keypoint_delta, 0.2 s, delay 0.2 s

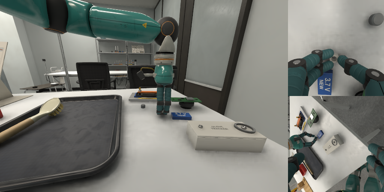R 369 -38 128, -47 77 44, 56 64 -52, 109, tips 0 -64 145, 12 63 146, -12 62 147. L 61 150 336, 0 100 0, 5 0 100, 6, tips 0 11 145, 12 -12 146, -12 -11 147. Base. Head 22 17. Camera 922, 0 29 96, 100 0 0

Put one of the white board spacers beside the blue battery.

R500500500497497502503503497t500500500i500500500m500499500 L500502500500501495500501506t500496499i500502499m500503498 B500500500 E501500
